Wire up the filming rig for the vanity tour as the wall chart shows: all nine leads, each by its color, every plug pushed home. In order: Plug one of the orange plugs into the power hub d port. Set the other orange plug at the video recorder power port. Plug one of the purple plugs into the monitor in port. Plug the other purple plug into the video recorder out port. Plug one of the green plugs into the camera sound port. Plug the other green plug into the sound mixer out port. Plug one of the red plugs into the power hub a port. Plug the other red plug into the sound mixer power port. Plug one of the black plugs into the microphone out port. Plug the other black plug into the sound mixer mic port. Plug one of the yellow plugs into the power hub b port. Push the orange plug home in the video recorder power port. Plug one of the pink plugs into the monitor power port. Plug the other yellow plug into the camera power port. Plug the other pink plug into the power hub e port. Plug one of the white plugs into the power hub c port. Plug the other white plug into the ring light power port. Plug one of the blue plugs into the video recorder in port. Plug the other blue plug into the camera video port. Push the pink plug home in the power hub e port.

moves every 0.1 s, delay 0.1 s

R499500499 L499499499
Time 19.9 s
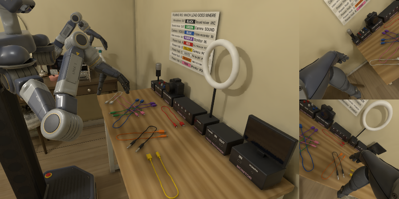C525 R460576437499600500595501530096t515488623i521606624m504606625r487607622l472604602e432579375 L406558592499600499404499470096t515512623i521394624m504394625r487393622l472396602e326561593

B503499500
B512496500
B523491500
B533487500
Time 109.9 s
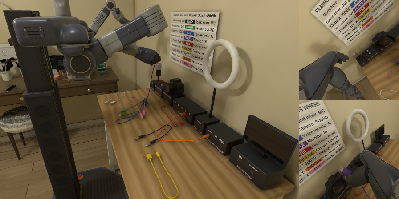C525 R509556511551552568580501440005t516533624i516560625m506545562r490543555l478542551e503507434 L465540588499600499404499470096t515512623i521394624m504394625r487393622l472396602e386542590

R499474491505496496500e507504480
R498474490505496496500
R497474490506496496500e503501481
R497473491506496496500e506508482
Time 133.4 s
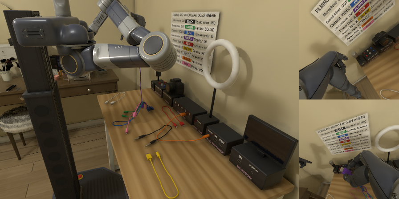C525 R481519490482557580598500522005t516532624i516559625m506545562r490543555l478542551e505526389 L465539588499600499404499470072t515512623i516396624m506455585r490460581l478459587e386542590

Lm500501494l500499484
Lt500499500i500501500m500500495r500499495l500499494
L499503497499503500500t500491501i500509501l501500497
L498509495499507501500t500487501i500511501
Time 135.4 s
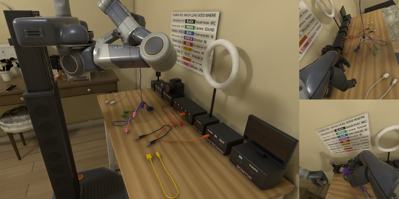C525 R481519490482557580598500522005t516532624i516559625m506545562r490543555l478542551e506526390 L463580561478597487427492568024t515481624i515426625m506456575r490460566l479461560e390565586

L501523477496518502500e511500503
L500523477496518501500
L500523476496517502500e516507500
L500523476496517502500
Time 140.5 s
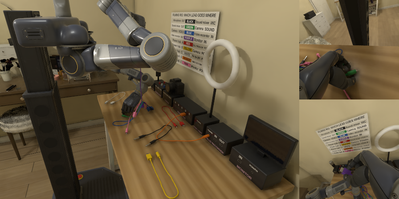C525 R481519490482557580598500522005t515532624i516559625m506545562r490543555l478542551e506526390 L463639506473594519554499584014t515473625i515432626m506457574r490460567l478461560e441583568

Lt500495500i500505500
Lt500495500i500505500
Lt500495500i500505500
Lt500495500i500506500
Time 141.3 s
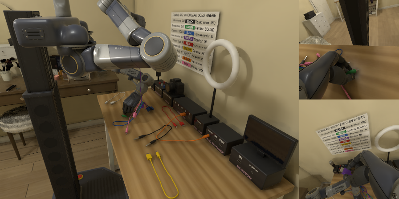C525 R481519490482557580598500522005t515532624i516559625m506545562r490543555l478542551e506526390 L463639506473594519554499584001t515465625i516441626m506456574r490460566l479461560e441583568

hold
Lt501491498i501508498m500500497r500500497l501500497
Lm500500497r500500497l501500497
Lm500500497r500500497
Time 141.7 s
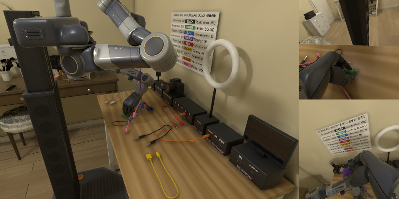C525 R481519490482557580598500522005t515532624i516559625m506545562r490543555l478542551e506526390 L463639506473594519554499584001t515464625i516441626m506456571r490460563l479461556e441583568

hold
Lm500500497r500500497l500499498
hold
hold
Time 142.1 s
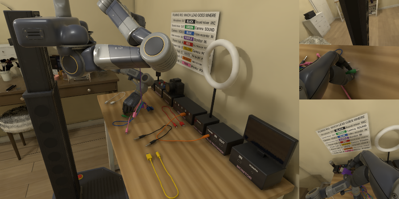C525 R481519490482557580598500522005t515532624i516559625m506545562r490543555l478542551e506526390 L463639506473594519554499584001t515464625i516441626m506456567r490460559l479460553e441583568

Li501509497m500500497r500499499l500499499
Lt501491497i501510497
L499494501t501484494i502516494m500500499r499498499
L499487501t502478491i504522491m500499499
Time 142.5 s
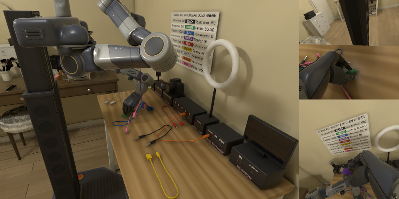C525 R481519490482557580598500522005t515532624i516559625m506545562r490543555l478542551e506526390 L463638506473594519555499584000t515464625i516441626m506456565r490459558l479459552e441582568

L499482503r499499499l500499499
L499480505500500501500r500499498
L499481509501499502500i504523491m500500499
Rt506537483i508462477 L499483513501499502500l500500499
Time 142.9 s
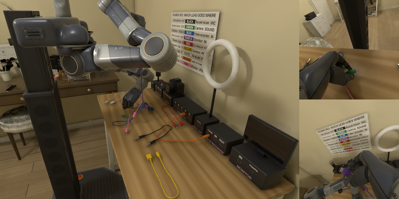C525 R481519490482557580598500522005t515532624i516559625m506545562r490543555l478542551e506526390 L463629508472594520554499584000t515463624i516441626m506455564r490458557l478458552e440580570

L500485517501499502500e498489509
L501487520502499502500e500482512
L501488524e500477514
L502489527501500502500e499475515
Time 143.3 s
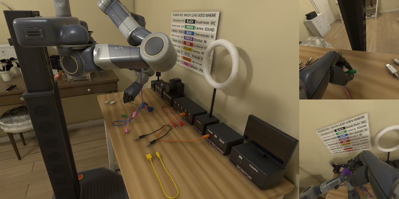C525 R481519490482557580598500522005t516532624i516559625m506545562r490543555l478542551e506526390 L464623517469593521553498585000t514463624i518441626m506455563r490458556l478458551e439573576

L503489528501499503500t505479492m500500499e500474514
L504488528e501473512
L505487526502499502500e501472510
L505487524502499502500e503473507
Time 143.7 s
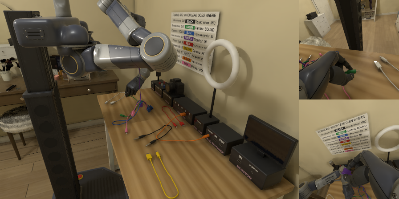C525 R481519490482557580598500522005t516532624i516559625m506545562r490543555l478542551e506526390 L466618530466591522552499586000t515463624i518441626m506455562r490458556l478458551e439561581

L506487522501499502500e504474506
L506486520501499502500
L507486519502499502500e504481502
L508488519502499502500e507477500
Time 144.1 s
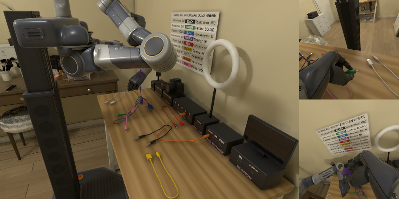C525 R481519490482557580598500522005t516532624i516559625m506545562r490543555l478542551e506526390 L469612539463590523550499586000t515463624i518441626m506455562r490458556l478458551e440551584

L509489519501499502500t506479492e508476499
L509488519501499502500e508478498
L510487520501499502500e507483497
L511487520501499502500e508484496
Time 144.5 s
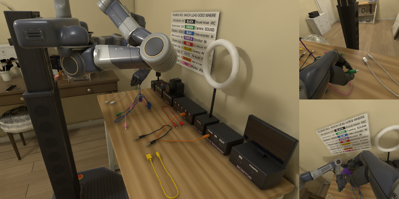C525 R481519490482557580598500522005t516532624i516559625m506545562r490543555l478542551e506526390 L473607548459588524549499587000t516463624i518441626m506455562r490458556l478458551e443541583

L511489518502499502500e510483494
L511489515502499501500
L510491512501499501500
L507493508501499501500
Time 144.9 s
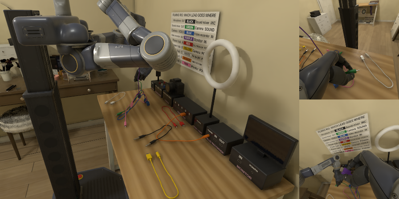C525 R481519490482557580598500522005t516532624i516559625m506545562r490543555l478542551e506526390 L478602555457587524547499588000t516463624i518441626m506455562r490458556l478458551e447537581

L504496504
L501498501
hold
hold
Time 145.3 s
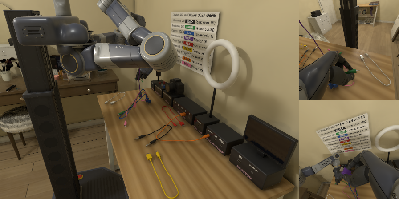C525 R481519490482557580598500522005t516532624i516559625m506545562r490543555l478542551e506526390 L480601557456587525547498588000t516463624i518441626m506455562r490458556l478458551e448537580

hold
hold
hold
hold
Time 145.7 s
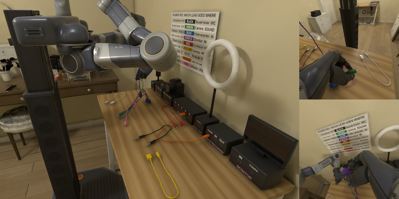C525 R481519490482557580598500522005t516532624i516559625m506545562r490543555l478542551e506526390 L480601557456586525547498588000t516463624i518441626m506455562r490458556l478458551e448537580

hold
hold
hold
hold
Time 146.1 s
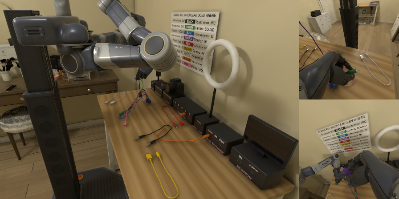C525 R481519490482557580598500522005t516532624i516559625m506545562r490543555l478542551e506526390 L480601557456586525547498588000t517463624i518441626m506455562r490458556l478458551e448537580

hold
hold
hold
hold
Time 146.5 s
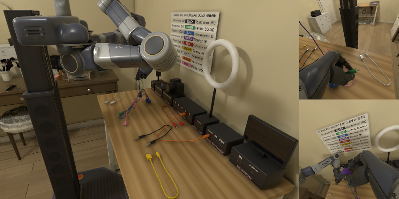C525 R481519490482557580598500522005t516532624i516559625m506545562r490543555l478542551e506526390 L480601557456586525547498588000t517463624i518441626m506455562r490458556l478458551e448537580

Lt505479492i502523490
hold
hold
Li500524489
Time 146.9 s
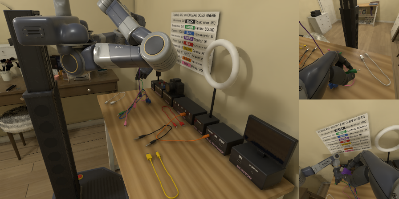C525 R481519490482557580598500522005t516532624i516559625m506545562r490543555l478542551e506526390 L480601557456586525547498588000t518463624i520442626m506455562r490458556l478458551e448537580

hold
hold
hold
Rt504537482
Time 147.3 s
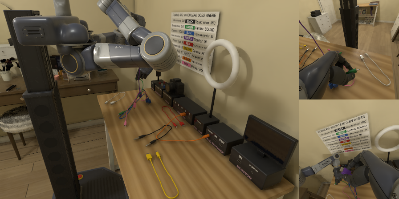C525 R481519490482557580598500522005t516532624i516559625m506545562r490543555l478542551e506526390 L480601557456586525547498588000t518463625i518442626m506455562r490458556l478458551e448537580

hold
hold
hold
hold
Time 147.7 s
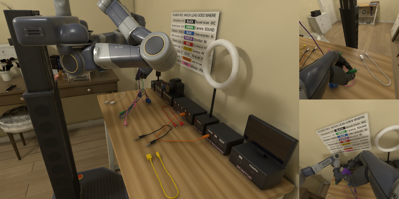C525 R481519490482557580598500522005t516532624i516559625m506545562r490543555l478542551e506526390 L480601557456586525547498588000t519463625i518442626m506455562r490458556l478458551e448537580

hold
hold
hold
hold
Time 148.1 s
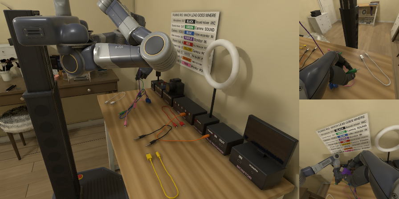C525 R481519490482557580598500522005t516532624i516559625m506545562r490543555l478542551e506526390 L480601557456586525547498588000t519463625i518442626m506455562r490458556l478458551e448537580

hold
hold
hold
hold
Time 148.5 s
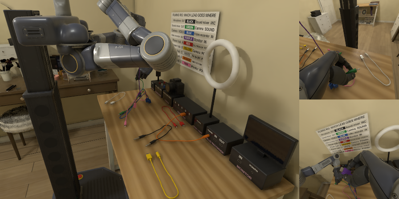C525 R481519490482557580598500522005t516532624i516559625m506545562r490543555l478542551e506526390 L480601557456586525547498588000t519464625i518442626m506455562r490458556l478458551e448537580

hold
hold
hold
hold
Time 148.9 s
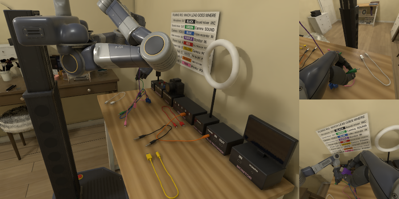C525 R481519490482557580598500522005t516532624i516559625m506545562r490543555l478542551e506526390 L480601557456586525547498588000t519464625i518442626m506455562r490458556l478458551e448537580

hold
hold
Lt501479492i502523490
hold
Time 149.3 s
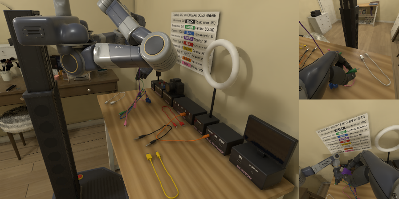C525 R481519490482557580598500522005t516532624i516559625m506545562r490543555l478542551e506526390 L480601557456586525547498588000t519464625i518442626m506455562r490458556l478458551e448537580

hold
hold
hold
hold
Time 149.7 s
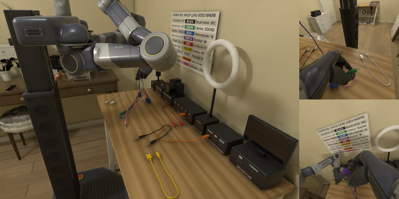C525 R481519490482557580598500522005t516532624i516559625m506545562r490543555l478542551e506526390 L480601557456586525547498588000t519464625i517442626m506455562r490458556l478458551e448537580

hold
hold
hold
hold
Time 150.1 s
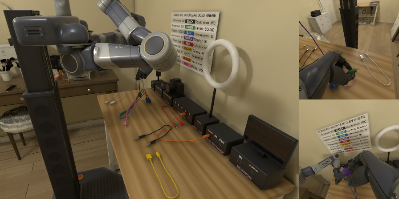C525 R481519490482557580598500522005t516532624i516559625m506545562r490543555l478542551e506526390 L480601557456586525547498588000t519464625i517442626m506455562r490458556l478458551e448537580

hold
hold
hold
Lt500479492i503523489
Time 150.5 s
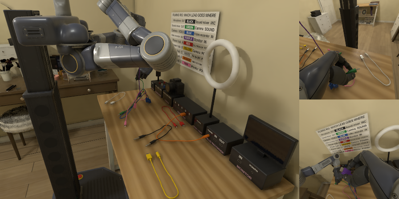C525 R481519490482557580598500522005t516532624i516559625m506545562r490543555l478542551e506526390 L480601557456586525547498588000t519464625i517442626m506455562r490458556l478458551e448537580

hold
hold
hold
hold
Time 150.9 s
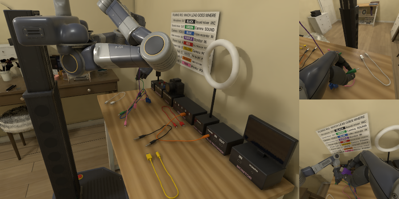C525 R481519490482557580598500522005t516532624i516559625m506545562r490543555l478542551e506526390 L480601557456586525547498588000t518464625i516442625m506455562r490458556l478458551e448537580

hold
hold
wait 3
R499499499 L499500500
R502499496 L498503500499500499500t499479492i504522490
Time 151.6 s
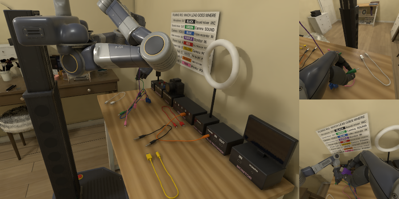C525 R481519490482557580598500522005t516532624i516559625m506545562r490543555l478542551e506526390 L480601557456587525547498588000t518464625i516442625m506455562r490458556l478458551e448537580

R505499492500502500500 L497507501499499499500e500502500
R508498489501503500500 L497511501499498498500
R511498486501504500500 L497514502499498497500
R513498485501504500500 L496515502499499496500
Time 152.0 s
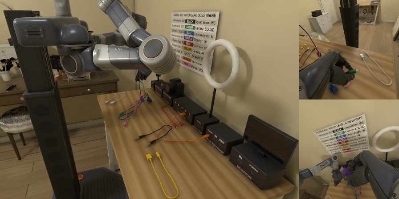C525 R485518486485556581598500518005t516532624i516559625m506545562r490543555l478542551e504529385 L479606557458588523545499589000t515464625i518442626m506455562r490458556l478458551e446539581

R512498485501504500500 L496515502499499497500t504479492
R512497485501504500500 L496515502498498497500e497507502
R512498485501504500500 L497515502498498497500
R512498485501504500500 L496515502499498496500
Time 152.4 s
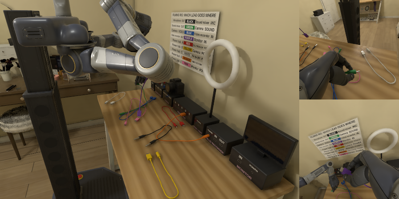C525 R491517480490555583599500512005t516532624i516559625m506545562r490543555l478542551e501534379 L478613559461590520543499590000t515464625i518442626m506455562r490458556l478458551e443542583

R512497485501504500500e496514491 L496515503499499496500
R512496485502504500500 L496515503498499497500t505478492
R512496485502504500500 L496515503498498497500e496507502
R512497485501504500500 L497513503499498497500
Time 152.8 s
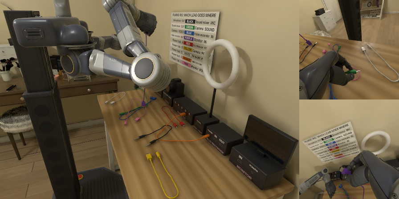C525 R497516473495553585600500506005t516532624i516559625m506545562r490543555l478542551e499539375 L477620560465592517541499591000t515464625i518443626m506455562r490458556l478458551e440545584

R512498485501504500500 L497511502499499497500
R512498485501504500500 L497509501499499498500
R512499485501504500500 L497507501500499498500
R511498486501503500500
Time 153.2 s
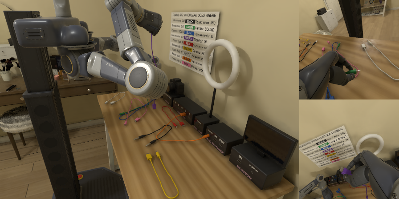C525 R503516467500552586600500500005t516532624i516559625m506545562r490543555l478542551e495543371 L476625561468594515539499592000t516464625i518443625m506455562r490458556l478458551e438548585

R510498488501503499500 L499500500500500500500
R507498490501503499500 Lt505478491
R505499492501502500500 L499500499
hold
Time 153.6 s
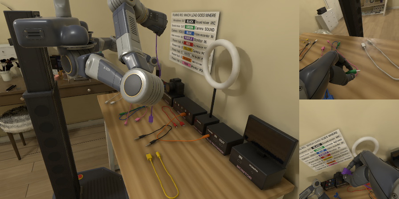C525 R507515462504550586600499496005t516532624i516559625m506545562r490543555l478542551e493546368 L476626561469594515539499592001t517464625i518443625m506455562r490458556l478458551e438548585

hold
hold
hold
hold
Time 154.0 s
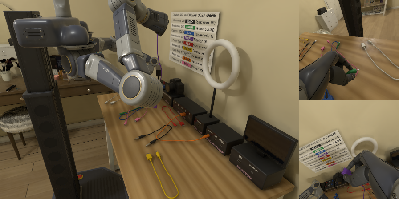C525 R508515462504550586600500496005t516532624i516559625m506545562r490543555l478542551e493546368 L476626561469594515539499592001t518464625i518443625m506455562r490458556l478458551e438548585

R498499500
hold
hold
R499500500
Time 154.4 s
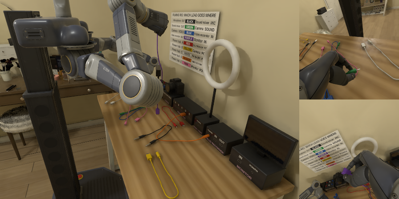C525 R508515462504550586600500496005t516532624i516559625m506545562r490543555l478542551e493546368 L476626561469594515539499592001t518464625i518443625m506455562r490458556l478458551e438548585

hold
hold
hold
hold
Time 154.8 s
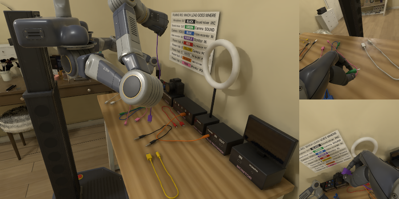C525 R508515462504550586600500496005t516532624i516559625m506545562r490543555l478542551e493546368 L476626561469594515539499592001t518464625i518443625m506455562r490458556l478458551e438548585

hold
hold
hold
hold
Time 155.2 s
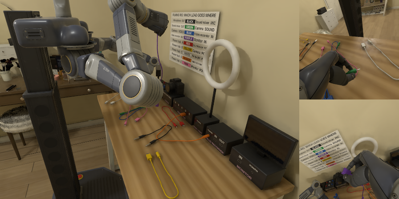C525 R508515462504550586600500496005t516532624i516559625m506545562r490543555l478542551e493546368 L476626561469594515539499592001t518464625i518443625m506455562r490458556l478458551e438548585

hold
hold
hold
hold
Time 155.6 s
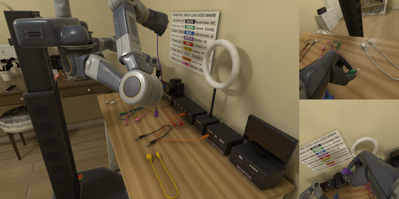C525 R508515462504550586600500496005t516532624i516559625m506545562r490543555l478542551e493546368 L476626561469594515539499592001t518464625i518443625m506455562r490458556l478458551e438548585

hold
hold
hold
hold
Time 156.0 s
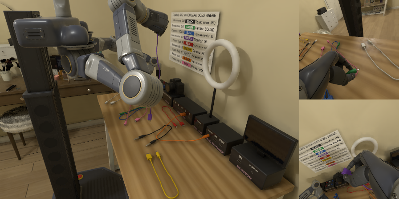C525 R508515462504550586600500496005t516532624i516559625m506545562r490543555l478542551e493546368 L476626561469594515539499592001t518464625i518443625m506455562r490458556l478458551e438548585

hold
hold
hold
hold
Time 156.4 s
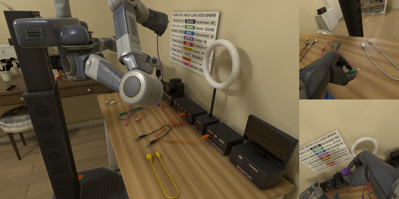C525 R508515462504550586600500496005t516532624i516559625m506545562r490543555l478542551e493546368 L476626561469594515539499592001t518464625i518443625m506455562r490458556l478458551e438548585

hold
hold
hold
hold
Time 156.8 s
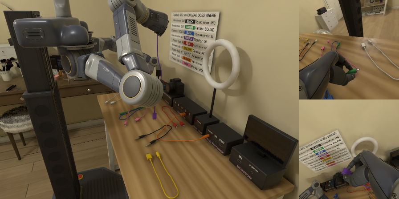C525 R508515462504550586600500496005t516532624i516559625m506545562r490543555l478542551e493546368 L476626561469594515539499592001t518464625i518443625m506455562r490458556l478458551e438548585

hold
hold
hold
hold
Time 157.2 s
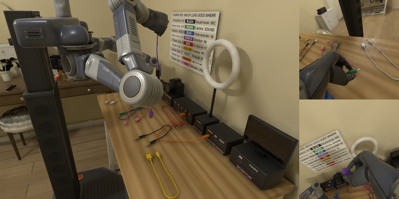C525 R508515462504550586600500496005t516532624i516559625m506545562r490543555l478542551e493546368 L476626561469594515539499592001t518464625i518443625m506455562r490458556l478458551e438548585

hold
hold
hold
hold
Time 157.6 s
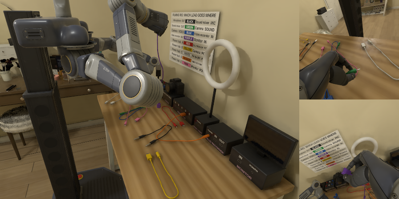C525 R508515462504550586600500496005t516532624i516559625m506545562r490543555l478542551e493546368 L476626561469594515539499592001t518464625i518443625m506455562r490458556l478458551e438548585

hold
hold
hold
hold
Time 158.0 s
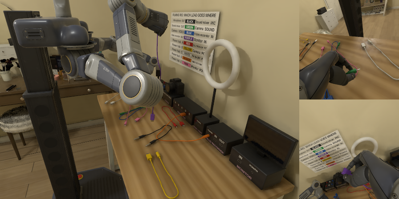C525 R508515462504550586600500496005t516532624i516559625m506545562r490543555l478542551e493546368 L476626561469594515539499592001t518464625i518443625m506455562r490458556l478458551e438548585

hold
hold
hold
hold
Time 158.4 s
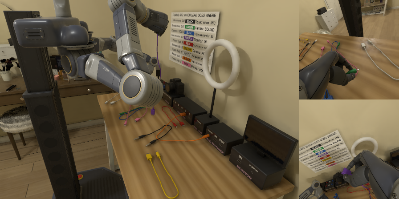C525 R508515462504550586600500496005t516532624i516559625m506545562r490543555l478542551e493546368 L476626561469594515539499592001t518464625i518443625m506455562r490458556l478458551e438548585

hold
hold
hold
hold
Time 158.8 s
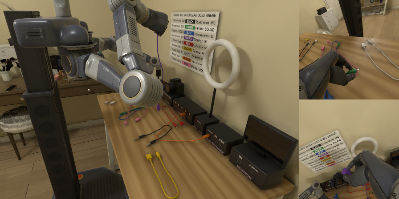C525 R508515462504550586600500496005t516532624i516559625m506545562r490543555l478542551e493546368 L476626561469594515539499592001t518464625i518443625m506455562r490458556l478458551e438548585

hold
hold
hold
hold
